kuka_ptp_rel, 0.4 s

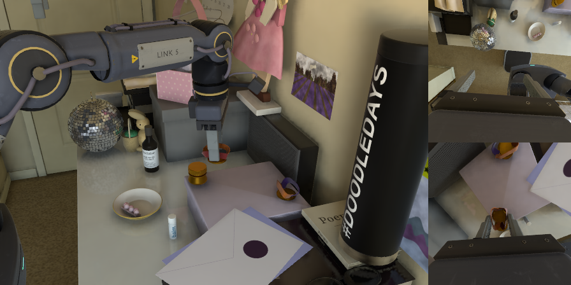R joints -43 63 -29 42 7 83 52, 582 74 158, 7 1 -100, -45 -89 -4, 36. L joints 16 -11 15 73 -19 115 -10, 280 349 410, 0 0 -100, 0 -100 0, 110. Torso joints 592. Camera 369 -568 539, 27 84 -48, 95 -31 0

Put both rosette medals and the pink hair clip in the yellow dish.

R: PTP_REL {A1 -5.89, A2 -5.39, A3 2.06, A4 12.65, A5 -4.39, A6 -5.39, A7 -11.28}
R: GRIP(26.8)
L: PTP_REL {A1 0.00, A2 0.01, A3 -0.01, A4 0.06, A5 0.00, A6 -0.06, A7 0.01}
